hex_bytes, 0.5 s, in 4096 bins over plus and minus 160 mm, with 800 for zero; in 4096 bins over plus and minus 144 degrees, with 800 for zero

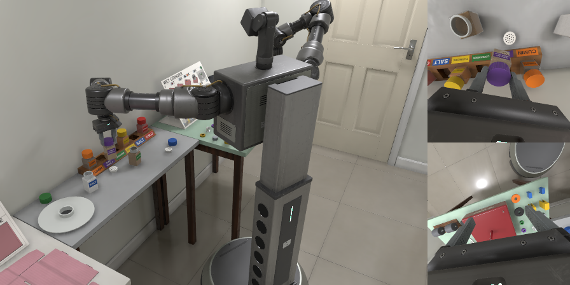R 301 734 1793, 0 100 0, -59 0 -81, 110. L -494 856 1466, -8 99 11, -77 0 -64, 46. Base. Camera 996, 0 51 86, 100 0 0

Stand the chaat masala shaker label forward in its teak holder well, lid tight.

8008008008008008000005DC8FB8057D97FD6F5B38800800800
